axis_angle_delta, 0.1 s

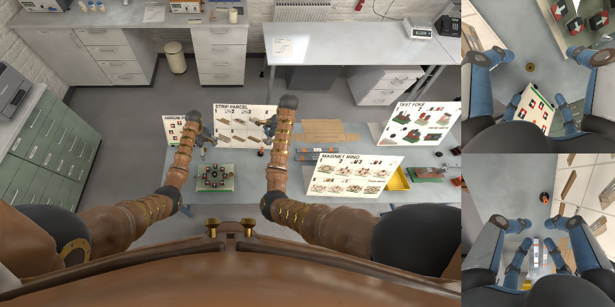R 626 -237 236, 0 0 -100, 71 -71 0, 46, tips 0 -32 179, 32 0 179, 0 33 179, -32 0 179. L 654 177 103, 0 0 -100, -98 -20 0, 141, tips 0 84 179, 75 0 179, 0 -76 179, -74 0 179. Base. Head 0 63. Camera 101 0 1106, 45 0 -89, 0 -100 0

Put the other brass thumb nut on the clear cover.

right position: 0.0 0.0 0.0; index: 0.0 0.0 0.0; middle: 0.0 0.0 -0.1; ring: 0.0 0.0 0.0
left position: 0.7 -0.1 -1.0; rotation: -0.21 -0.98 -0.02 0.2; gripper: 12.2; thumb: 0.0 -0.9 0.0; index: -1.2 0.0 0.0; middle: 0.0 1.2 0.0; ring: 1.2 0.0 0.0
base: 0.0 0.0 0.0
